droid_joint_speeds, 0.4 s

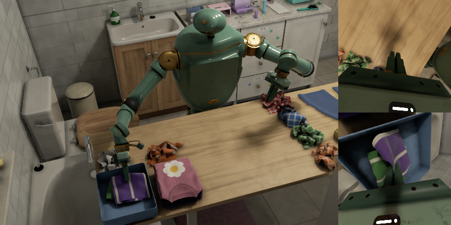R joints 43 52 -2 73 76 -87 -71, 609 -581 69, 58 -6 -81, 81 -9 58, 4. L joints 76 46 -39 120 141 -130 43, 455 177 210, 8 -38 -92, -95 -32 5, 4. Torso joints 239. Base. Camera 1690 -587 1243, -77 16 -62, 26 96 -7

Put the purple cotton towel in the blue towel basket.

[0.01, 0.00, -0.02, -0.09, 0.02, -0.03, -0.04, 0.97, 0.00, 0.00, 0.00, 0.00, 0.00, 0.00, 0.00, 0.94, 0.000, 0.000, 0.000, 0.000]
